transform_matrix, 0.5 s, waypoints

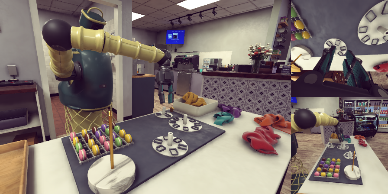R 796 16 994, 32 -24 -92, 59 81 -1, 33. Camera 1190 -568 1180, -66 71 -24, 73 68 2
matrix: -0.744 0.587 0.321 0.796 0.536 0.810 -0.240 0.016 -0.400 -0.007 -0.916 0.994; gripper: 0.033

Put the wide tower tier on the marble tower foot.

matrix: -0.644 0.583 0.495 0.785 0.462 0.813 -0.355 0.207 -0.610 0.000 -0.793 0.920
